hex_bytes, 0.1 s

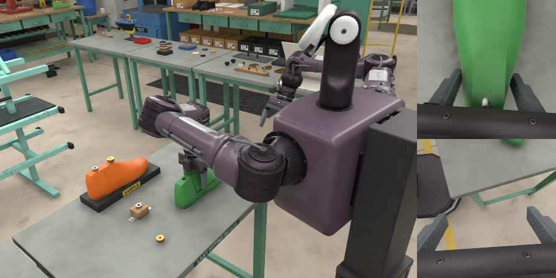R 229 662 1266, -38 87 -32, -64 0 77, 110. L -82 766 1065, 0 100 0, 79 0 -61, 67. Base. Camera 820, -2 48 88, 100 5 0

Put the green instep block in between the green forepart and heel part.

8008008008008008000007FB80181E8008008008CA800800800
